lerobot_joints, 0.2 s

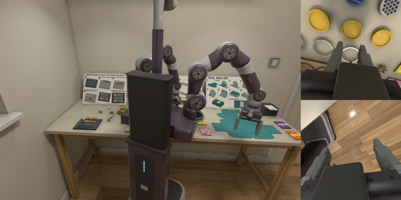R joints 74 -4 42 107 0 35 -75, 141 -478 146, 0 0 -100, 0 -100 0, 94. L joints -36 18 32 112 -4 18 67, 313 9 66, 1 2 -100, 46 -89 -2, 35. Torso joints 688. Base. Camera -788 -321 674, 82 40 -41, 44 -90 1
{"right_j1.pos": 74.4, "right_j2.pos": -3.6, "right_j3.pos": 42.1, "right_j4.pos": 106.6, "right_j5.pos": 0.3, "right_j6.pos": 35.1, "right_j7.pos": -74.7, "right_grip.pos": 100, "left_j1.pos": -36.2, "left_j2.pos": 18.4, "left_j3.pos": 31.8, "left_j4.pos": 111.9, "left_j5.pos": -3.5, "left_j6.pos": 18.2, "left_j7.pos": 66.8, "left_grip.pos": 37, "t1.pos": 687.9, "forward.pos": 0.0, "left.pos": 0.0, "turn_left.pos": 0.0}

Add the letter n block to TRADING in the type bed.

{"right_j1.pos": 74.5, "right_j2.pos": -3.6, "right_j3.pos": 42.1, "right_j4.pos": 106.6, "right_j5.pos": 0.4, "right_j6.pos": 35.2, "right_j7.pos": -74.9, "right_grip.pos": 100, "left_j1.pos": -44.6, "left_j2.pos": 23.8, "left_j3.pos": 28.8, "left_j4.pos": 104.3, "left_j5.pos": -0.5, "left_j6.pos": 23.1, "left_j7.pos": 65.3, "left_grip.pos": 37, "t1.pos": 687.9, "forward.pos": 0.0, "left.pos": -0.1, "turn_left.pos": 0.0}
